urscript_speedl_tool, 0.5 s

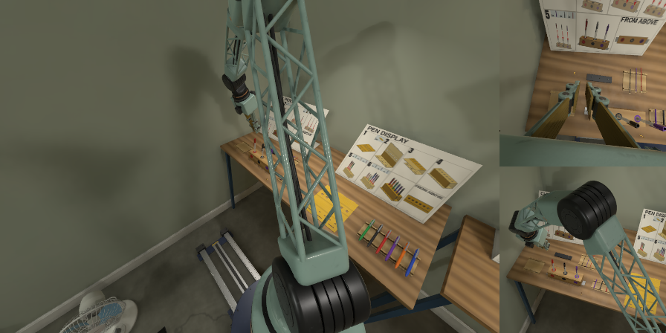R 38 525 937, 33 91 25, 62 -1 -78, 16. Camera 684, 0 67 74, 100 0 0

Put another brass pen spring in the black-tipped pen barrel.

speedl(in_tool([0.039, -0.054, 0.169, 0.00, 0.00, 0.00]), a=5)
rq_move(232)
